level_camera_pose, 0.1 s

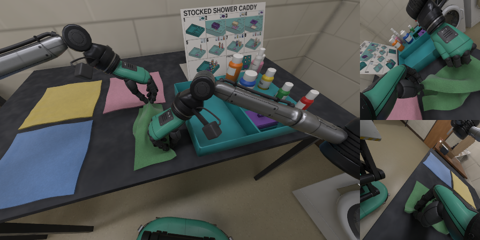R -50 361 197, 0 100 0, -97 0 -26, 1, tips 16 30 124, 21 46 124, 7 46 125, -13 47 122, -27 49 110. L -127 297 338, 0 100 1, -97 0 -25, 0, tips 16 -52 122, 20 -69 124, 3 -64 126, -13 -61 122, -28 -64 109. Base. Head 6 37. Camera 388, -2 77 64, 100 2 0
R487590299500600500403500474001t500500500i500500500m500500500r500500500l500500500 L468574335500600501403500475000t500500500i500500500m500500500r500500500l500500500 B500500500 E500500

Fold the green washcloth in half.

R487590299500600500403500474000t503530488i498484492m497492495l500501500 L464577335500600500403500475000t503477488i500512497m501511496
